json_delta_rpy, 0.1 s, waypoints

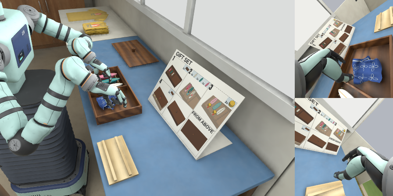R 508 -355 203, 28 -1 -96, 87 -41 26, 26, tips 12 13 105, 13 66 105, 5 37 62. L 450 -63 123, 14 -7 -99, -90 41 -16, 25, tips 12 -13 104, 13 -65 105, 6 -37 62. Base. Camera 521 -921 677, 13 78 -62, 99 -15 2

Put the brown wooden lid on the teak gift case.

{"right": {"position": {"x": -0.1, "y": 0.1, "z": 0.0}, "rotation": {"roll": -0.3, "pitch": 0.2, "yaw": 0.0}, "thumb": {"thumb_x": 0.1, "thumb_y": 0.0, "thumb_z": 0.0}, "index": {"index_x": -0.5, "index_y": 0.1, "index_z": 0.0}, "middle": {"middle_x": 0.0, "middle_y": 0.1, "middle_z": 0.0}}, "left": {"position": {"x": 1.6, "y": 1.2, "z": 3.5}, "rotation": {"roll": 0.2, "pitch": 0.1, "yaw": 0.2}, "grip": 0.32, "thumb": {"thumb_x": 0.1, "thumb_y": 0.6, "thumb_z": 0.0}, "index": {"index_x": 0.0, "index_y": -0.4, "index_z": 0.0}, "middle": {"middle_x": 0.0, "middle_y": 0.0, "middle_z": 0.1}}, "base": {"forward": 0.0, "left": -0.1, "turn_left": 0.0}}
